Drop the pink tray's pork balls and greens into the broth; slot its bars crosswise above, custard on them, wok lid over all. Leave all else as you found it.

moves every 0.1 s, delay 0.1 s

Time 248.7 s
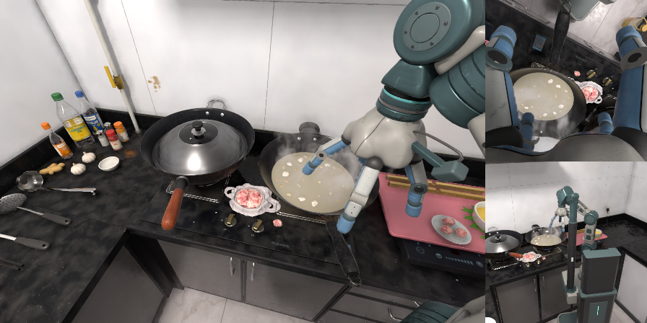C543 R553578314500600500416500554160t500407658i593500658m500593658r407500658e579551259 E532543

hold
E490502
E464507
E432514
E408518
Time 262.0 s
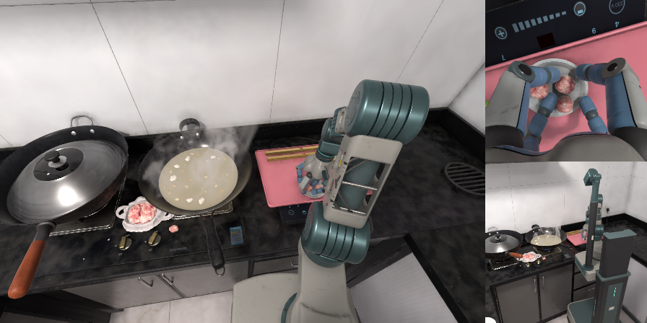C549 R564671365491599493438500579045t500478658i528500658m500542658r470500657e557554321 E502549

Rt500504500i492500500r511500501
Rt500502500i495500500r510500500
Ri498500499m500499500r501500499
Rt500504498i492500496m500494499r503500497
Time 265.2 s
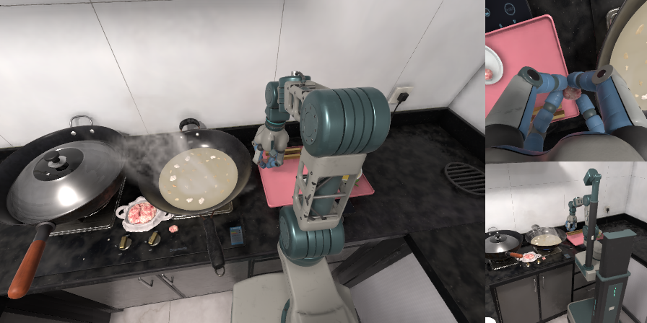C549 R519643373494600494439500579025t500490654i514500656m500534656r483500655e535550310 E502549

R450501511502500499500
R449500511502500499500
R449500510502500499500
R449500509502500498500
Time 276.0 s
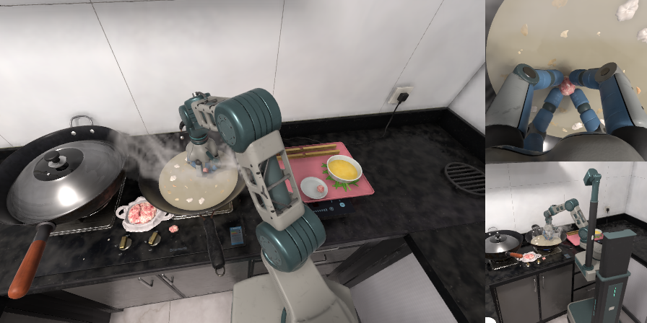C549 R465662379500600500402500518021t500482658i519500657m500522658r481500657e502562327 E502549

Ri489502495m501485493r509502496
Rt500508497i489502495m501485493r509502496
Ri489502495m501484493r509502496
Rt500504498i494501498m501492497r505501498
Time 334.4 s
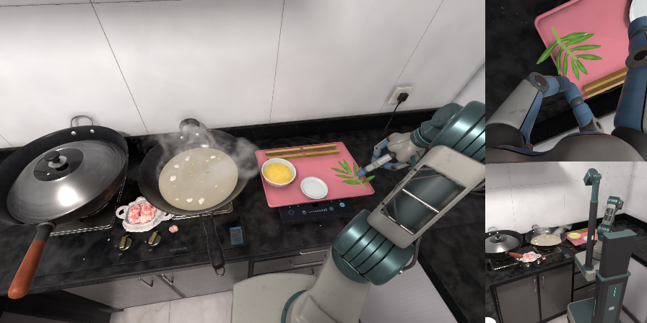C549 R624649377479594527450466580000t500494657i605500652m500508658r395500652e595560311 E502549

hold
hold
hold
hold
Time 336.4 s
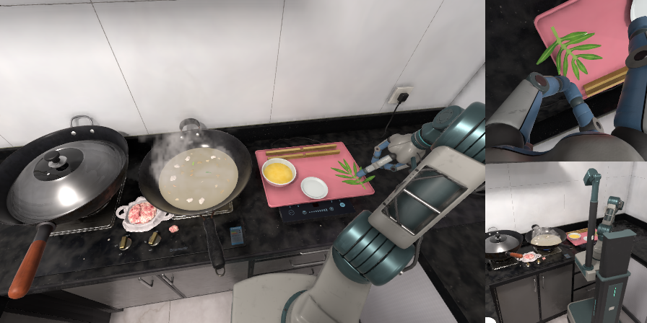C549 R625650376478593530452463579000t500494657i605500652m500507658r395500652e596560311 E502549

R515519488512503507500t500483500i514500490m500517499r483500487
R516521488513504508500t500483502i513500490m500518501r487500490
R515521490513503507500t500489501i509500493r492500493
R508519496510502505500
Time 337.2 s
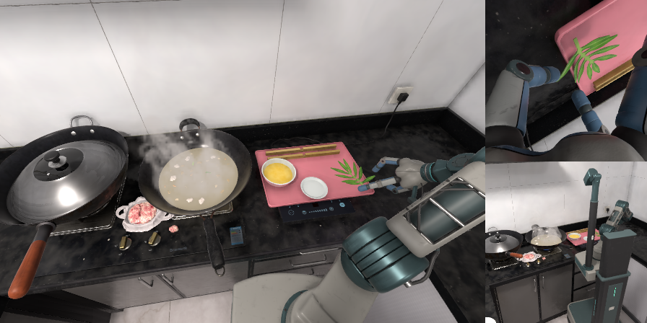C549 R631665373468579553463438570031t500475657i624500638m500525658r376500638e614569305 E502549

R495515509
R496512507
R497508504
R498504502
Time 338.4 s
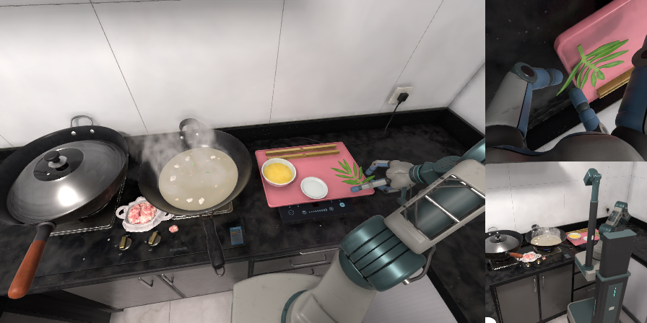C549 R629672377468579553463438570019t500481657i624500638m500519658r376500638e615572309 E502549

Rt500505500m500495500
Rt500505500m500495500
Rt500505500m500494500
Rt500505500m500494500
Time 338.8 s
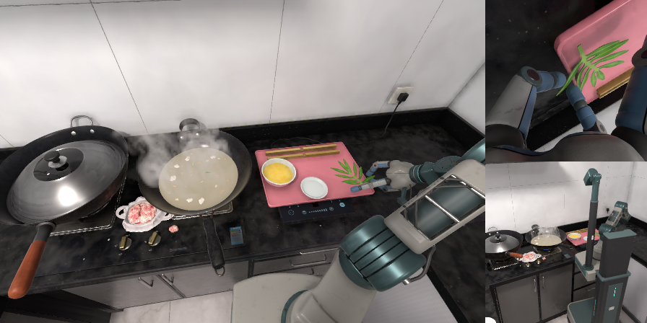C549 R629672377468579553463438570007t500487657i624500638m500513658r376500638e615572309 E502549

Rt500505500m500494500
Rt500505500m500494500
Rt500505500m500494499
R499496499t500507499m500492498
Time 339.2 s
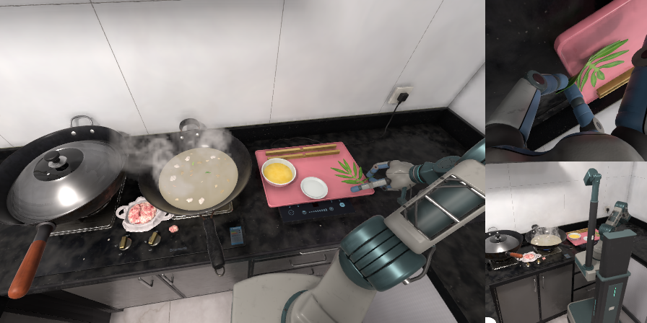C549 R629672377468579553463438570000t500491659i624500638m500509659r376500638e615572309 E502549

R497491499t500506497m500491495
R496485499499500500500t500515491i497500502m500478487r503500503
R494480499497500499500t500522486i494500505m500467478r506500505
R492473500492500496500t500525484i493500506m500464474r507500506
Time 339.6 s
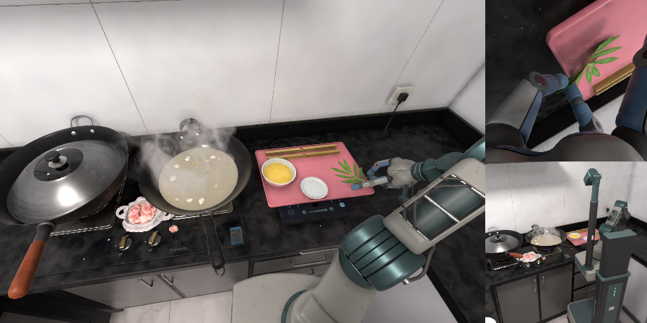C549 R628667376469579552463439570000t500491659i622500640m500509660r377500639e613570308 E502549

R491467500488500494500i493500505r507500505
R490464501487499493500i493500505r507500505
R492466500487499493500i493500505r507500505
R493472500488500494500i493500505r507500505
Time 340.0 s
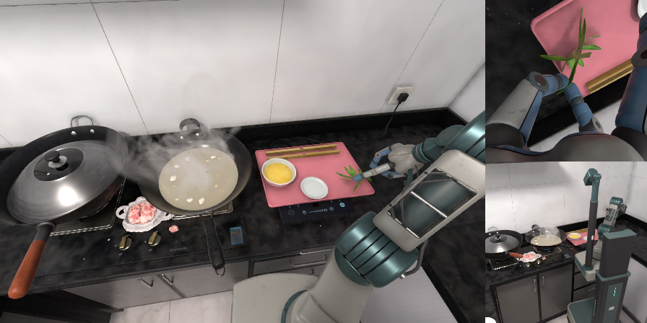C549 R625654376476589538458455579000t500491659i614500646m500508660r386500646e600561309 E502549

R494480501491500495500i493500505m500465475r507500505
R496490501i493500504r507500504
Ri493500504r507500504
Ri494500503r506500503
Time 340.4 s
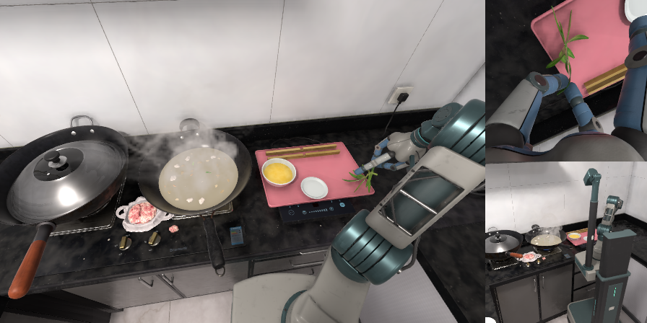C549 R623647376481594529456465583000t500491659i605500652m500508660r395500652e592558309 E502549

R500500500i494500503r506500503
Ri495500502r505500502
Rr504500502
Ri498500501
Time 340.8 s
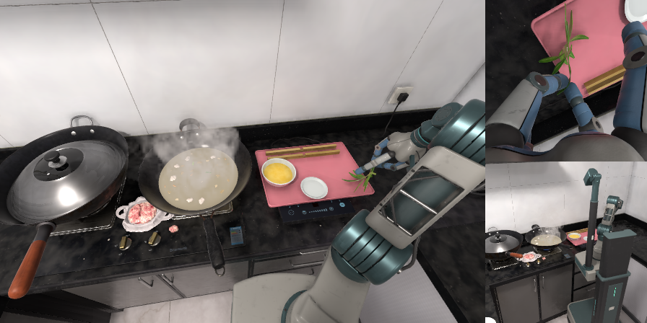C549 R623647376481594529456465583000t500491659i598500655m500508660r401500655e592558310 E502549

hold
hold
hold
hold
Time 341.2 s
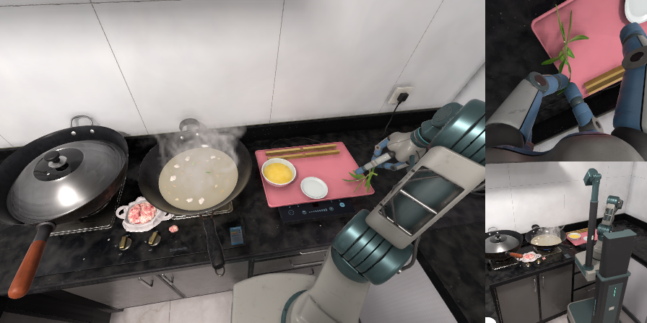C549 R623647376481594529456465583000t500491659i597500656m500508660r403500656e592558310 E502549

hold
hold
hold
R492493500499500500500
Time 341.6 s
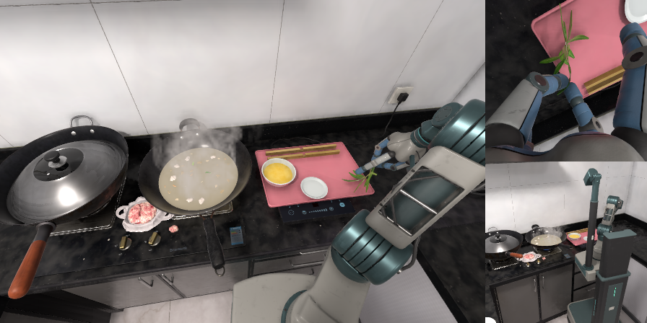C549 R623647376481594529456465583000t500491659i597500656m500508660r403500656e592558310 E502549

R481486500
R464482500498500498500
R452482501496500497500
R445482502495500497500
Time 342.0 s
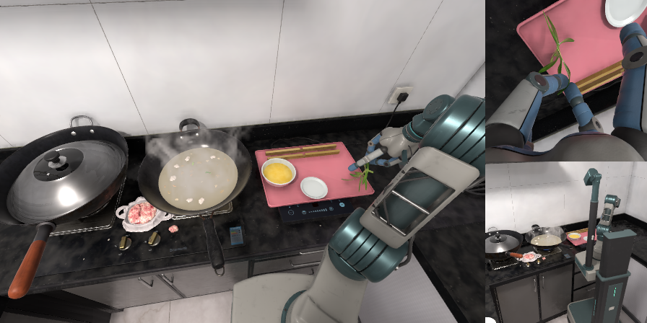C549 R612641376482595527456468584000t500491659i597500656m500508660r403500656e585554308 E502549

R444483502494499497500
R445483501494499497500e457494494
R444484501494500496500e460495494
R443485502494500496500e465497493
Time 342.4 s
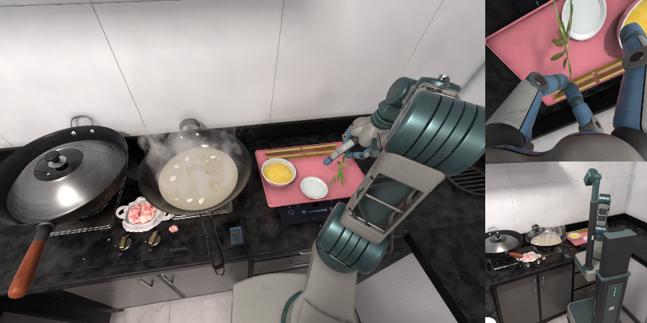C549 R588633376487597519454477586000t500491659i597500656m500508660r403500656e566550305 E502549

R445485502495499497500e470498494
R447485502495499497500
R446484501494500497500
R445484501494500497500
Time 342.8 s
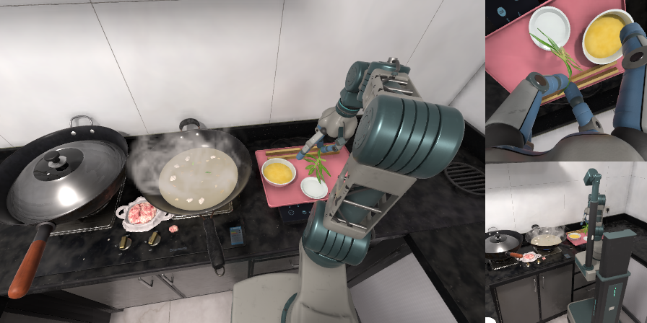C549 R565627377492599512453486587000t500491659i597500656m500508660r403500656e552549302 E502549

R444485501495500497500
R444487501495499497500
R444488501496499497500
R444490502496500498500
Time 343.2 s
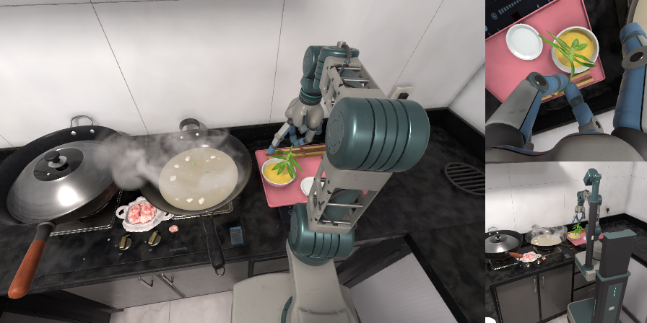C549 R541621377497600504452495588000t500491659i597500656m500508660r403500656e542549302 E502549

R444491503497500498500
R444494503
R444495502499500499500
R444497502499500500500
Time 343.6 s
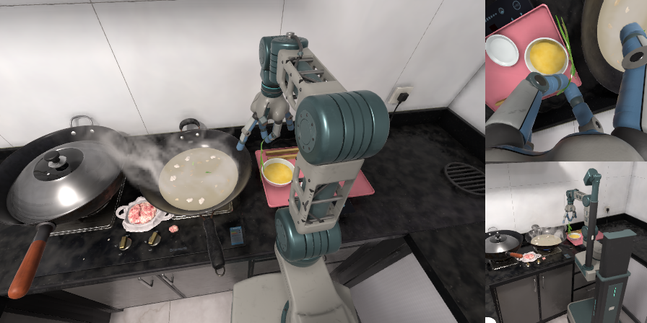C549 R516617378500600501452499588000t500491659i597500656m500508660r403500656e532550307 E502549

R444500503
R444501504
R444501504
R445503503
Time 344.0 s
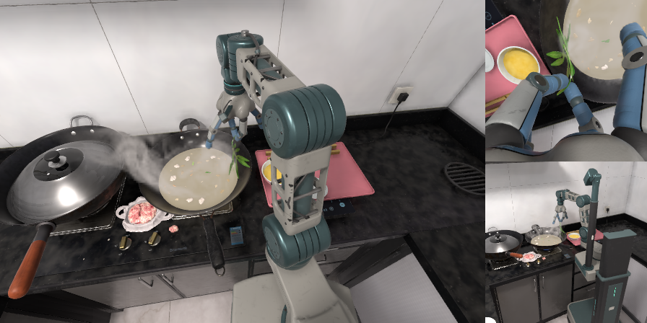C549 R492617380500600500452500588000t500491659i597500656m500508660r403500656e521551313 E502549

R448506503
R455512501
R463520499
R472529498
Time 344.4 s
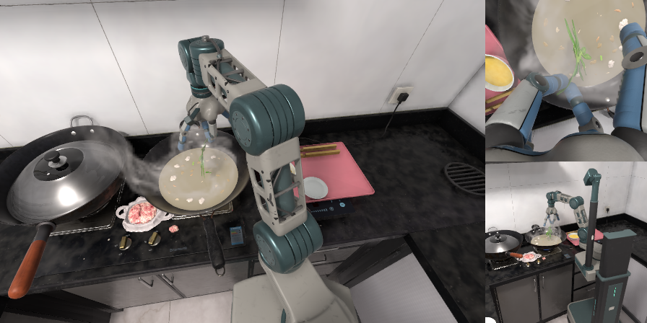C549 R471621381500600500452501588000t500491659i597500656m500508660r403500656e509555319 E502549

R480536497
R487541494
R491542492
R495541487
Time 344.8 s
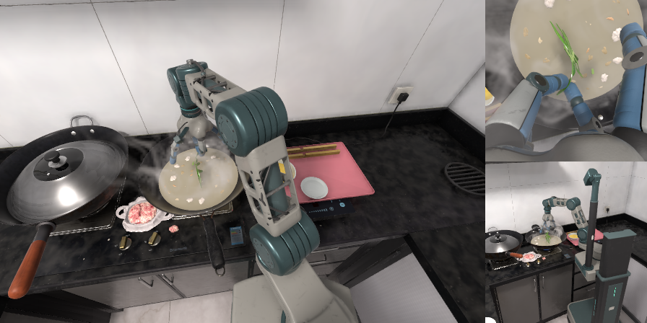C549 R462637379500600500452500588000t500491659i597500656m500508660r403500656e503558321 E502549

R498538483
R501535479
R502532477
R503525480
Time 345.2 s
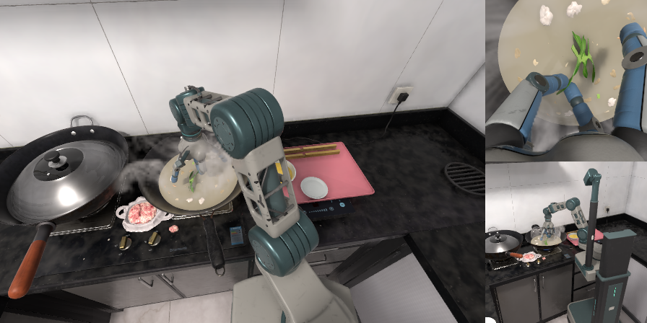C549 R461654371500600500452500588000t500491659i597500656m500508660r403500656e501558320 E502549

R502517486
R501509492
hold
hold
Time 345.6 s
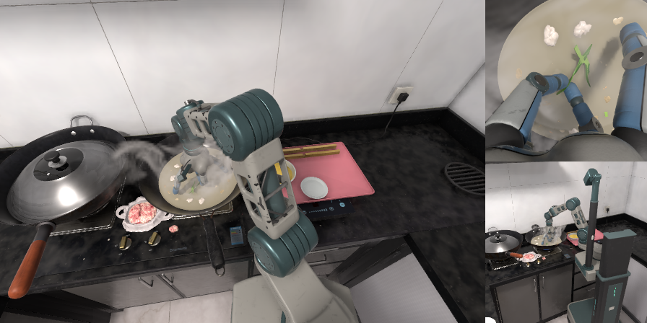C549 R462660366500600500452500588000t500491659i597500656m500508660r403500656e501557318 E502549

hold
hold
hold
hold
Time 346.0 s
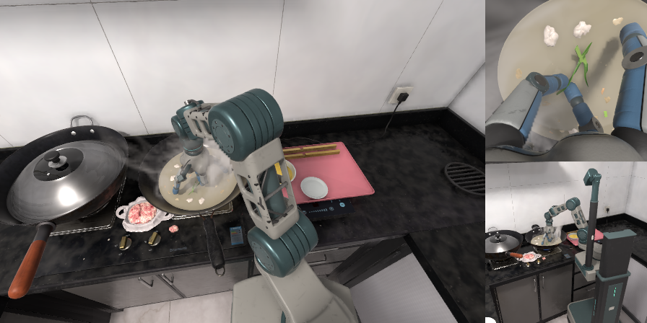C549 R462660366500600500452500588000t500491659i597500656m500508660r403500656e501557318 E502549

hold
hold
hold
hold
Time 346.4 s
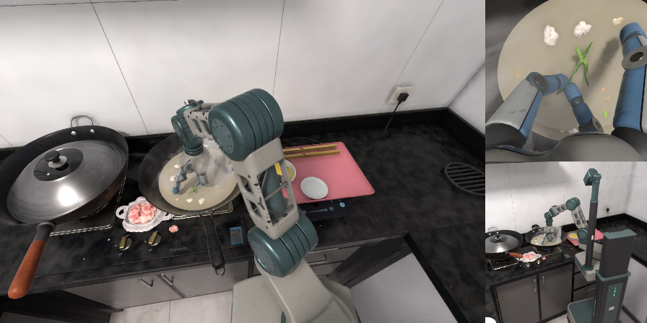C549 R462660366500600500452500588000t500491659i597500656m500508660r403500656e501557318 E502549

hold
hold
hold
hold
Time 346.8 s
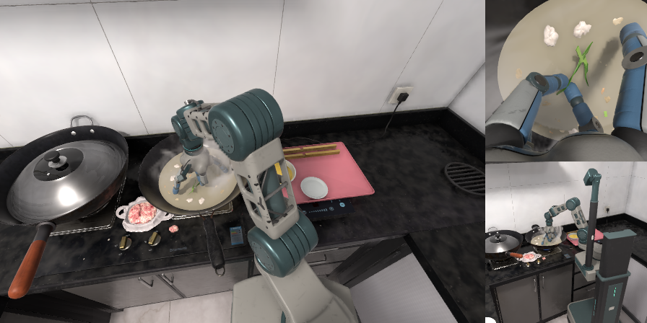C549 R462660366500600500452500588000t500491659i597500656m500508660r403500656e501557318 E502549

hold
hold
Rt500523486m500467478
Rt500516490m500475484
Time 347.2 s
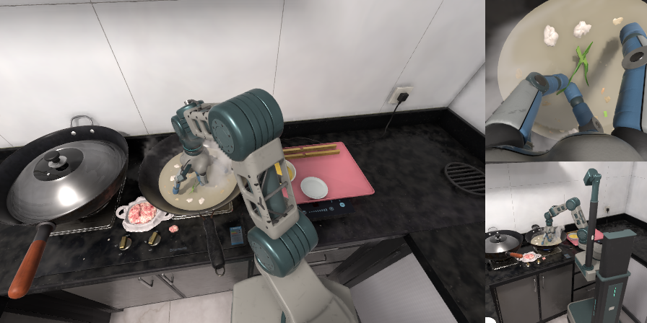C549 R462660366500600500452500588000t500491659i597500656m500508660r403500656e501557318 E502549

Rt500489503i499500501m500504501r501500501
Rt500454507i497500501m500550507r503500501
Rt500425501i496500501m500580500
Rt500435495i497500501r503500501
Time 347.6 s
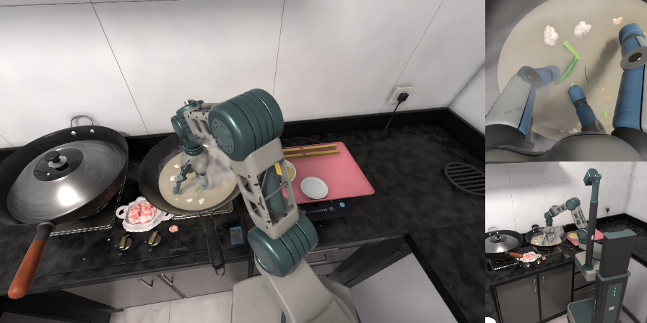C549 R462660366500600500452500588052t500462666i595500657m500533666r405500657e501557318 E502549

Rt500462492
Rt500484494m500520493
Rt500493498
Rt500497499
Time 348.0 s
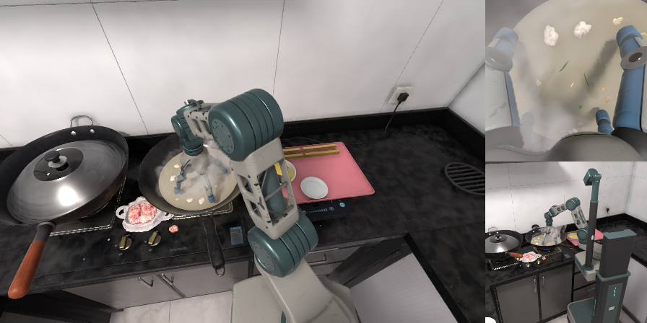C549 R462660366500600500452500588160t500408658i594500657m500589659r406500657e501557318 E502549

hold
hold
hold
R500488500t500506500i494500500m500494500r506500500
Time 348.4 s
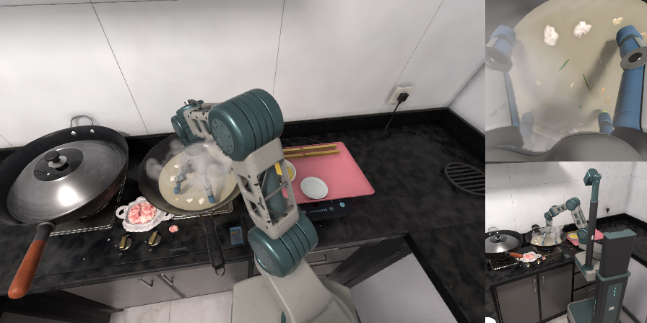C549 R462660366500600500452500588160t500406657i593500657m500593657r407500658e501557318 E502549

R501476500t500512500i488500500m500488500r512500500
R506468503500499500500t500512500i488500500m500488500r511500500
R513467506500498500500t500511500i489500500m500489500r511500500
R525475510500496500500t500511500i489500500m500489500r511500500
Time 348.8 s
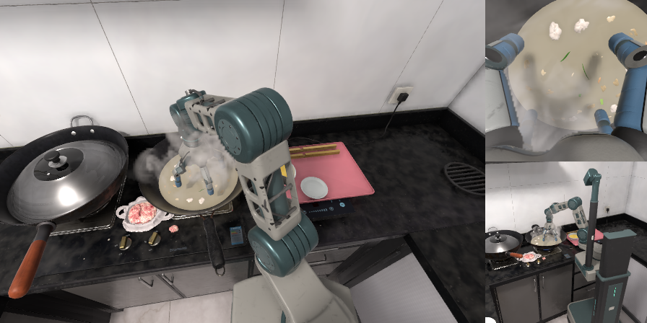C549 R464649367499600501451499587143t500419658i582500658m500581658r418500658e504555315 E502549

R536485512499494499500t500511500i489500500m500489500r510500500
R543493514499493499500t500511500i489500500m500489500r510500500
R546498516500492500500t500511500i489500500m500489500r510500500
R548500517500492500500t500511500i489500500m500489500r510500500
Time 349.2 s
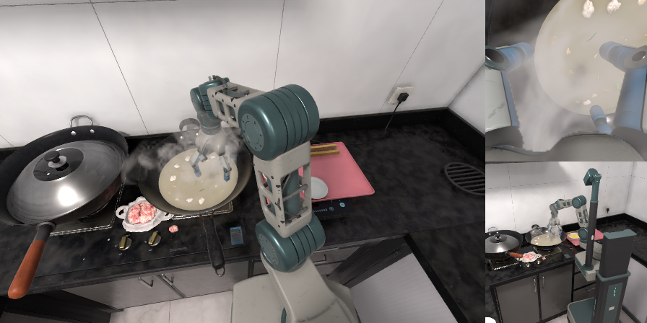C549 R479644372500600500444500583116t500433658i569500658m500568658r430500658e513553314 E502549

R550501517500492500500t500511500i489500500m500489500r510500500
R550500516500492500500t500511500i489500500m500489500r511500500
R550499515500493499500t500512500i488500500m500488500r511500500
R550499515500493499500t500512500i488500500m500488500r512500500
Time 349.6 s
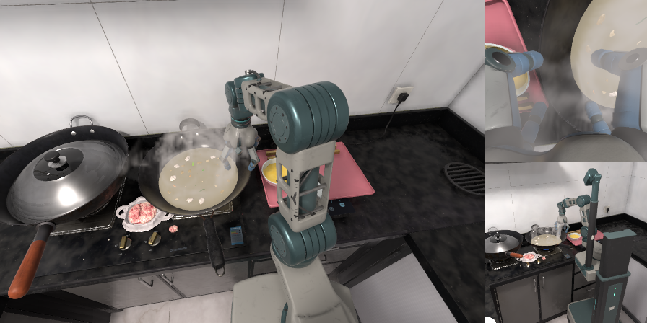C549 R501644379499600500434499575088t500448658i555500658m500555658r443500658e524552316 E502549

R550499516500492500500t500513500i488500500m500488500r512500500
R550500517500492500500t500513500i487500500m500487500r513500500
R549501517500493499500t500513499i487500499m500487499r513500499
R548504516500494499500t500511499i487500499m500487499r514500499
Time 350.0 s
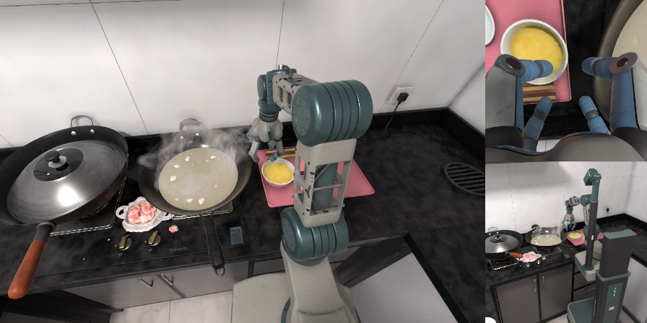C549 R522643386499600500425500567057t500464658i540500658m500540658r457500658e534552319 E502549

R547507515500494500500t500506500i488500500m500488500r513500500
R546511514501496500500t500503500i495500500m500495500r507500500
R545514513501497500500i495500500m500496500r505500500
R543516510t500503499i496500499m500497499r504500499
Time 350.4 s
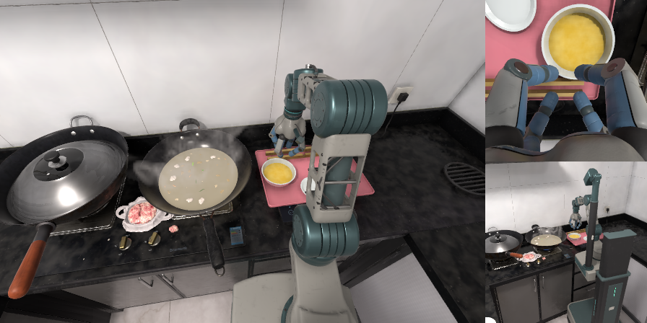C549 R543647392499600500420500561037t500473657i529500658m500529657r470500658e543555325 E502549

R542518508t500507497i490500496m500490496r510500496
R542520508t500502500i497500499m500497499r504500499
R540521507t500498501i502500501m500502501r499500501
R533517506
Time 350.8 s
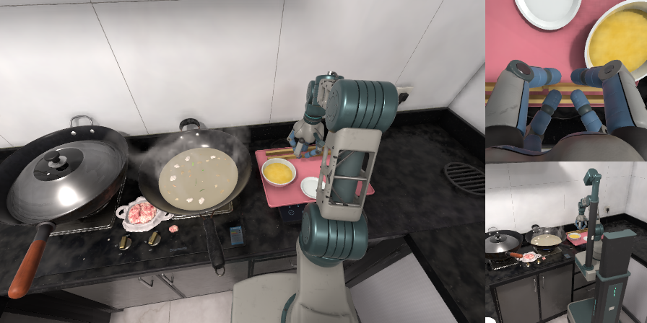C549 R561655396499600500420500560027t500477656i523500656m500523655r477500656e552558331 E502549

R524511503
R512504502m500501501
R504501501
R500500500
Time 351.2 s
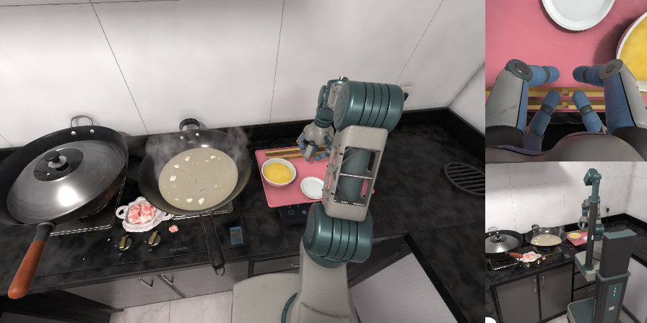C549 R570659397499600500420499560033t500474657i526500657m500527657r474500657e558561334 E502549

hold
hold
hold
R499503506i499500500m500499500
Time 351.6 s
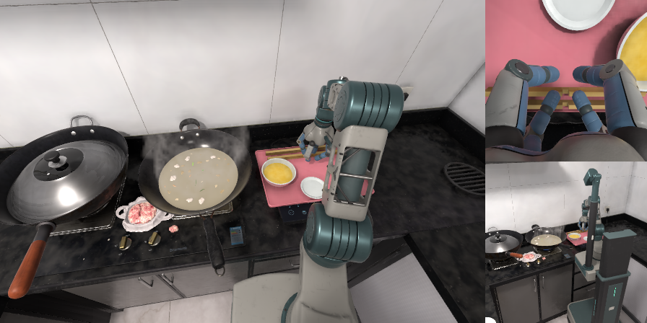C549 R570659397500600500420500560033t500474657i526500657m500527658r474500657e558561334 E502549

R498507513
R497511520
R497514523
R497515523
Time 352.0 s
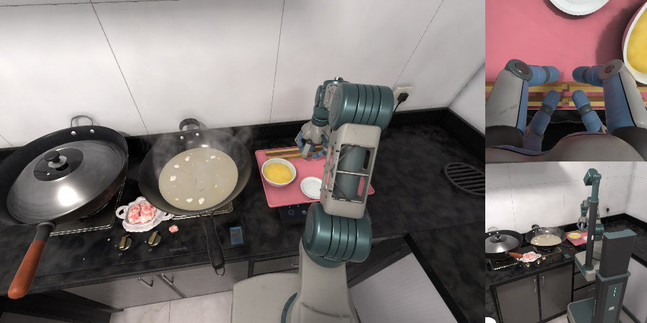C549 R569663403500600500420500560033t500474657i525500657m500526658r474500657e558564339 E502549

R497515519
R498515511
R500514504
R500512500
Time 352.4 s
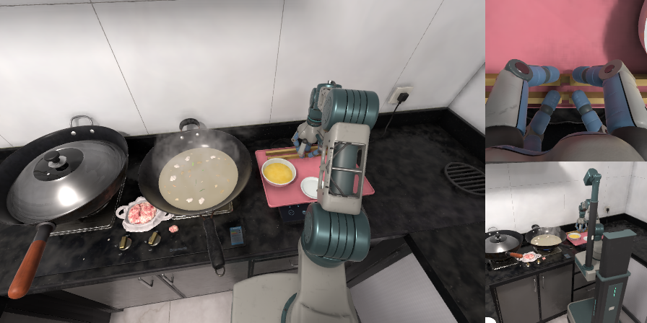C549 R568670410500600499420500560033t500474657i525500657m500526658r474500657e558572346 E502549

R500508499
R500504499r501500500
R500502500
hold
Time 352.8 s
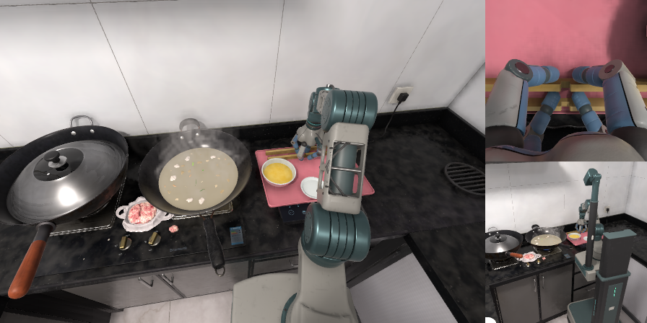C549 R568673410500600500420500560033t500474657i525500657m500526658r474500657e558573347 E502549

Rt500505500i495500500m500495500r505500500
Rt500510500i490500500r510500500
Ri496500500m500495500r505500500
Rt500505500i495500500m500495500
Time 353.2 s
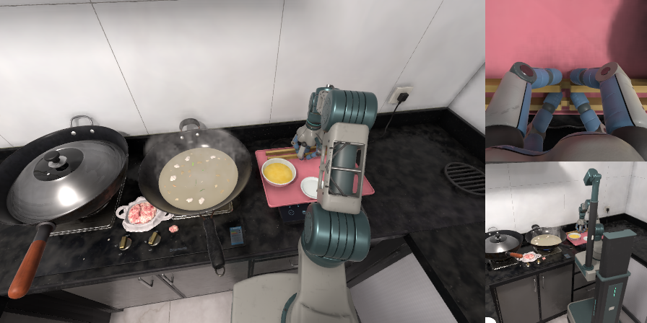C549 R568673410500600500420500560022t500480658i520500658m500522658r480500658e558573347 E502549

R500498500t500501499i498500499m500498499r503500499
R500490499t500506496i489500495m500490495r512500494
R500481499t500512493i482500490m500482490r520500489
R500477499t500515492i478500487m500478488r524500487
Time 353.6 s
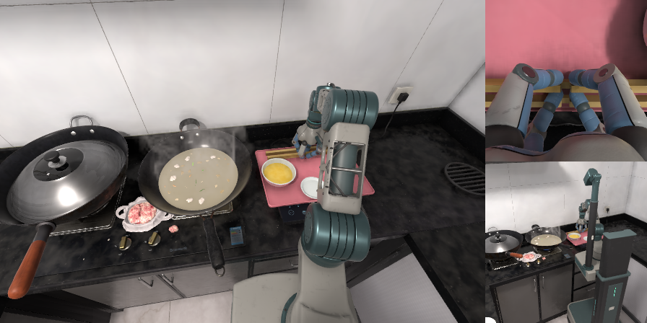C549 R568670410500600500420500560019t500482657i518500657m500520657r481500657e558572347 E502549

R500478501i479500488
R500487501m500480489
Rr522500488
hold
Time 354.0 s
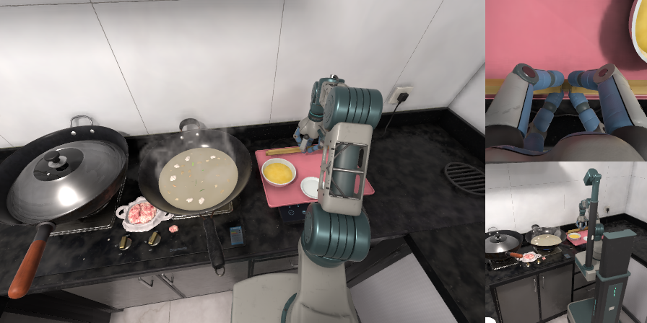C549 R568663410500600500420500560017t500483656i517500656m500519657r482500657e557569344 E502549

R500500500
R499498500
R498489500
R496478499
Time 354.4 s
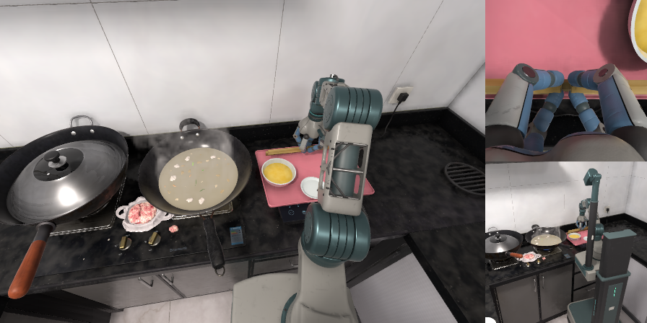C549 R568662410500600500420500560017t500483656i517500656m500519657r482500657e557569344 E502549

R493467498
R488462496500499500500
R480467494500496500500
R471476491499493500500
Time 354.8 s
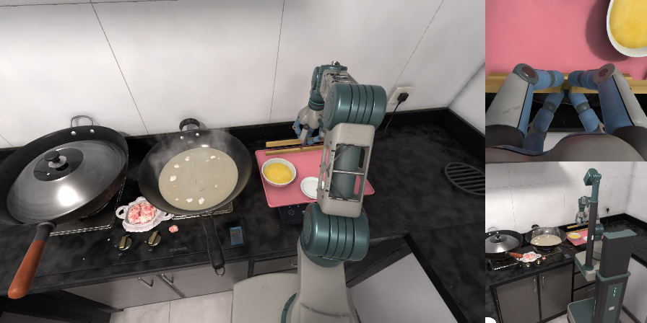C549 R564648409500600501419499559017t500483656i517500656m500519657r482500657e555565340 E502549

R460486486499491500500
R453493483500489500500
R448497482500487500500
R448499482499487500500
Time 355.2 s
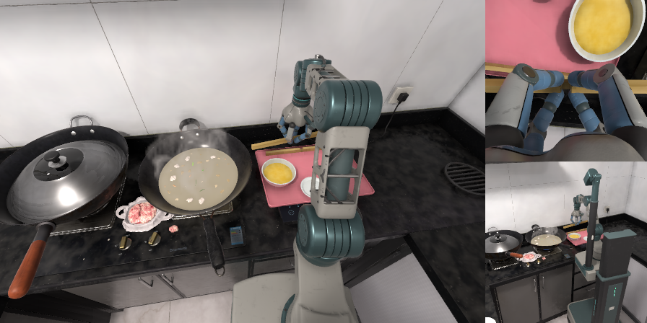C549 R546643403500600501411500546017t500483656i517500656m500519657r482500657e547559334 E502549

R447499482499487500500
R446498482499487500500
R446498482500487500500
R447500483500486500500
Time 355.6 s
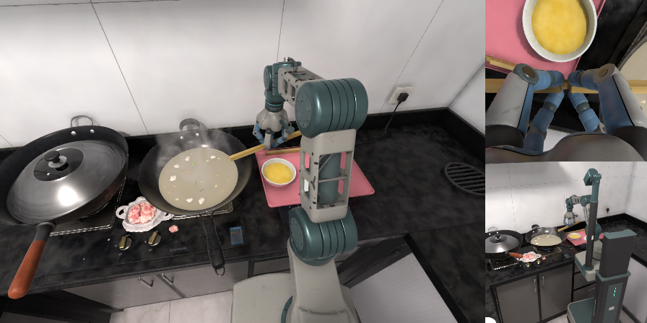C549 R523642395500600500404500528017t500483656i517500656m500519657r482500657e537556328 E502549

R448500483500486500500
R447500482499487501500
R446500481499487501500
R446500481500487500500
